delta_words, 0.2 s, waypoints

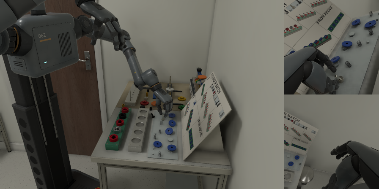R -119 156 730, 0 100 0, 89 0 -46, 96, tips 17 -13 122, 29 106 123, 6 107 125, -18 107 121. L 118 606 1022, 4 100 -5, -75 6 66, 9, tips 17 -28 124, 25 -64 125, 6 -44 74, -13 -40 67. Base. Camera 645, 0 43 90, 100 0 0

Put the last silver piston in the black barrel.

R right 0 tipaway 0t500500500 L down 7 near 1 tipnear 1t500500500i500500500m500500499r500500500 B500500500
